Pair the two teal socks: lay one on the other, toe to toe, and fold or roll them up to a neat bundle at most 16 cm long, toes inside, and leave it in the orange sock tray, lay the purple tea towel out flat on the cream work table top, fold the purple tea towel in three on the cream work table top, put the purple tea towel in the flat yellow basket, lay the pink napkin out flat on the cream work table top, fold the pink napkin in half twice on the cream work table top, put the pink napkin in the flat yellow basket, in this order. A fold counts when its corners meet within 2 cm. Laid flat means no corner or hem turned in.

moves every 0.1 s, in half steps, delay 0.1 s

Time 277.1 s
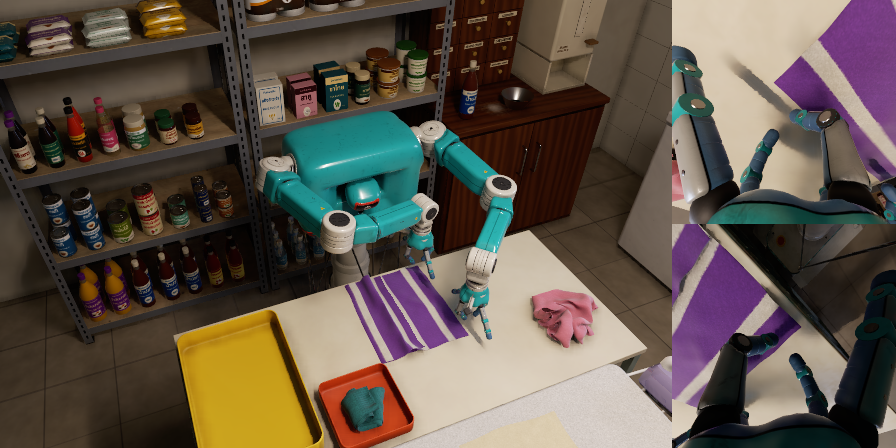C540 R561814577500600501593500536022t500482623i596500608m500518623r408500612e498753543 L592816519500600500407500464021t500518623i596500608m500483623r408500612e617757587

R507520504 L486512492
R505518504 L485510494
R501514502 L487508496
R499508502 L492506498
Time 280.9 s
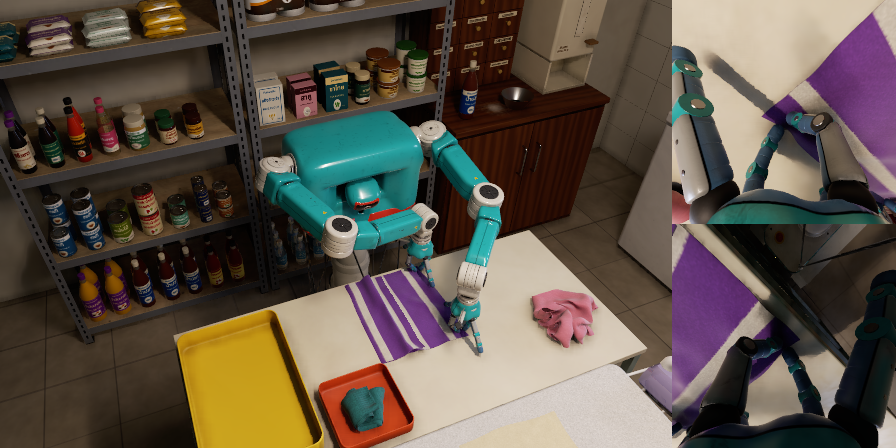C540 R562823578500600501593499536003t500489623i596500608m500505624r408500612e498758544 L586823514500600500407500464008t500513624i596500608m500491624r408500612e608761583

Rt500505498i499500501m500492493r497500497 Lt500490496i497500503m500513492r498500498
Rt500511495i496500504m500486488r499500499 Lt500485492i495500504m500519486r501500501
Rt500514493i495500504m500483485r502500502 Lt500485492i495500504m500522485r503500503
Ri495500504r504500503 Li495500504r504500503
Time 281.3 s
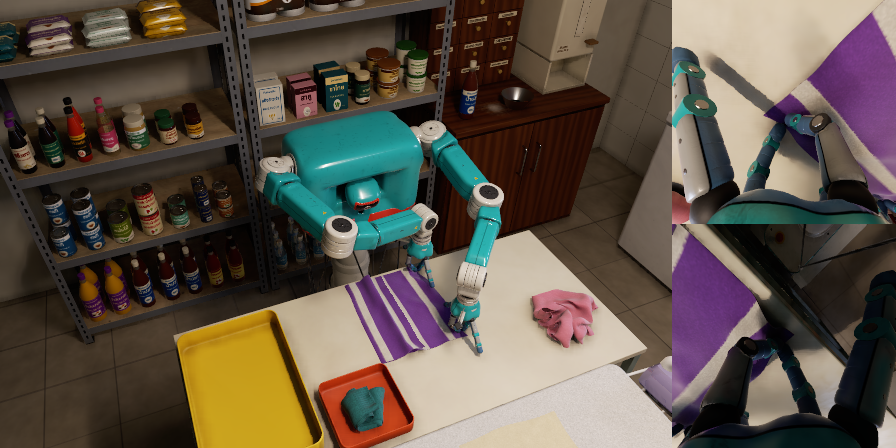C540 R561823577500600501593500536000t500492622i594500610m500499622r409500613e498758544 L586823514500600500407500464001t500509622i593500611m500494624r409500613e608761583

Ri495500504m500483488r504500503 Li495500504r504500503
R499496502i495500504m500482488r504500502 L501500502501500498500i495500504m500516488r504500503
R505488504501500498500i494500504r503500502 L503490503501500496500i494500504
R511480505502500494500i494500504r503500502 L509480505502500494500i494500504
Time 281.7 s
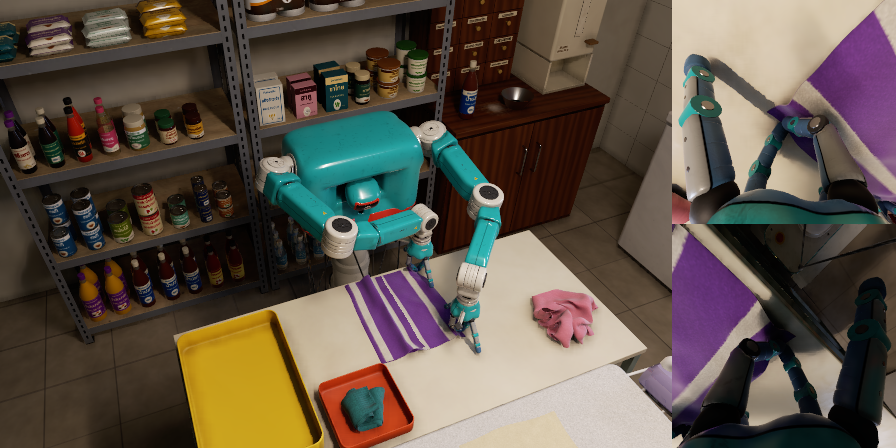C540 R562823577500600501593500536000t500493622i588500615m500499623r414500617e498758544 L586824514501600500407501464000t500507621i588500616m500499621r414500617e608761583

R514474508503500490500i495500503r505500503 L514472508503500490500
R518472510504500487500i495500503m500482488r504500502 L517470511504500487500i496500502
R522474509506500485500i495500503 L520472510506500487500
R526476510506500485500m500484486r503500501 L524476509506500485500i498500501
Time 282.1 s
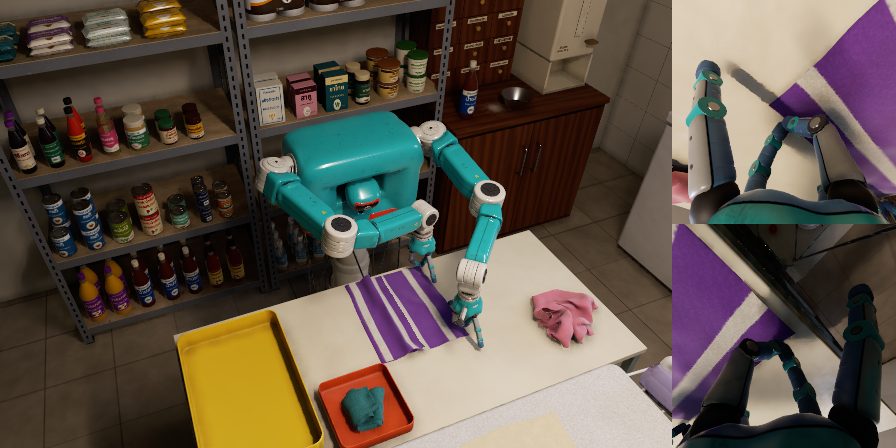C540 R566818579508600504593491536000t500493622i582500619m500499623r419500619e497757544 L590818516508600502407509464000t500507621i581500619m500499621r415500617e609757583

R528480512505500485500r504500502e502494501 L528482512506500485500i497500502
R525484514504500487500r504500502 L526484512504500487500i496500502
R519488512505500489500r504500502 L522488511503500488500i498500501
R516492509504500493500 L515492506503500490500
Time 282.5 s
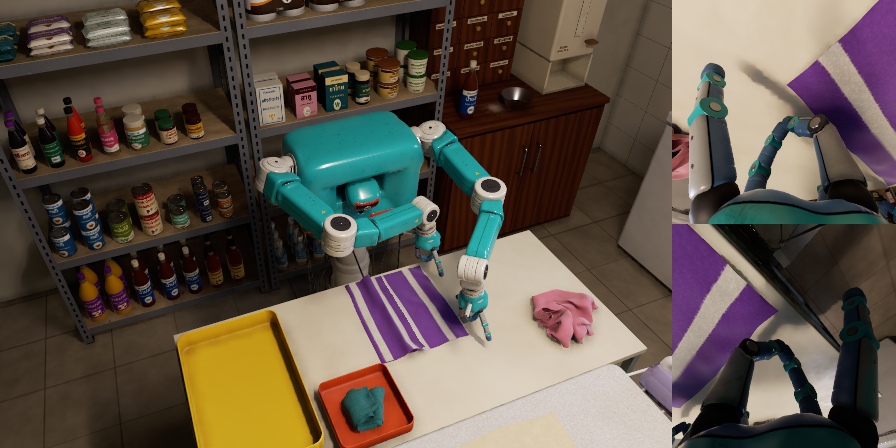C540 R571815581518598508591481536000t500493622i579500621m500499622r423500621e498757544 L596815518518598506408519465000t500507621i578500621m500499621r415500618e610754583

R507496504501500496500m500484488 L507496504i499500500
hold
hold
Li498500501
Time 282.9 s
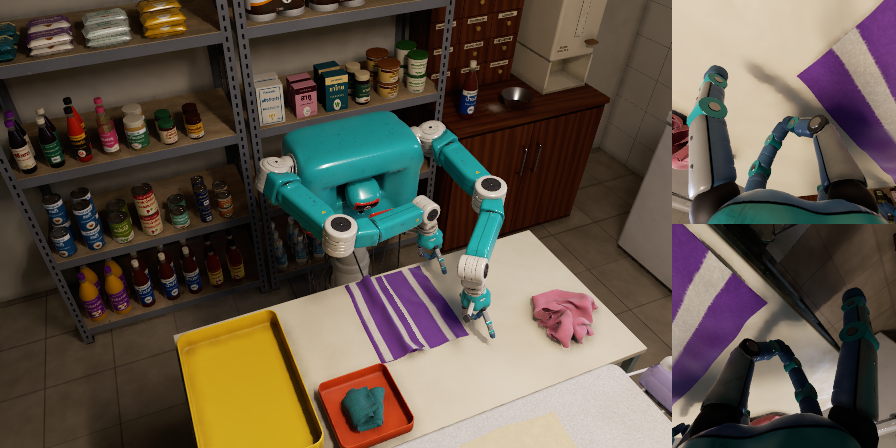C540 R573814582520598509591478535000t500493622i579500621m500499622r425500622e498757544 L597815519521597507409523465000t500507621i577500621m500499621r415500618e610754583

R494500498499500504500t500508495i502500499m500488490r498500499 L492498498499500504500t500493495i501500499m500512491r499500499
R487502496496500507500t500499498i508500495m500502497r489500494 L487500496498500508500t500502499i510500495m500499497r496500497
R479504492495500511500t500489501i513500491m500517501r486500492 L480504496497500512500t500511501i515500491m500485501r490500492
R474508488494500513500t500487502m500521502r483500488 L476506495494500513500t500513502m500481502
R474510490496500513500i509500493r489500492 L473510492494500515500i510500492m500484503
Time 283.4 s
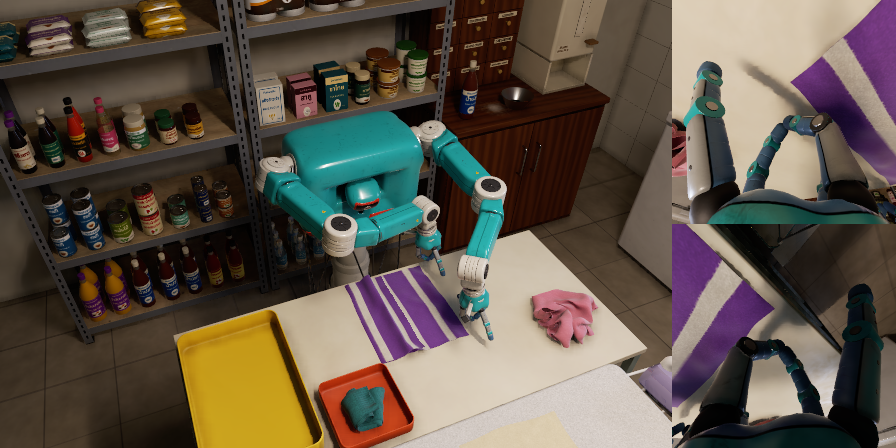C540 R570815580514599506592484536006t500487622i588500615m500507621r414500616e498756544 L594816518515599506408516465007t500513621i587500616m500492621r412500615e610755583

R473510492495500515500t500495501i507500494r492500494 L474512490494500515500i508500494r494500495
R473514492494500515500 L474514490494500513500r494500495
R473516492494500513500 L475516493496500513500r497500497
R477516493495500509500i501500499 L479514494497500512500r498500498
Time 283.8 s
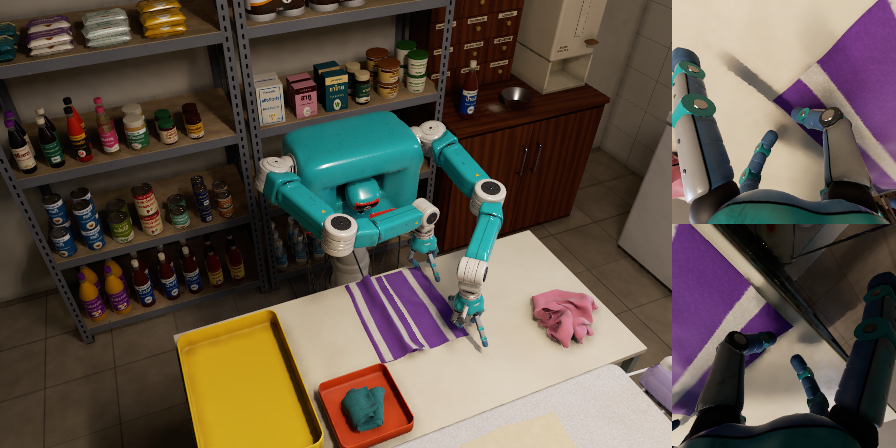C540 R565818578505600503593494536027t500480623i595500609m500520623r404500609e498756544 L589819515506600502407506464026t500520623i596500609m500480623r406500610e609758583

R485512494498500506500 L483510495496500507500
R492504498499500504500 L490504499
hold
hold
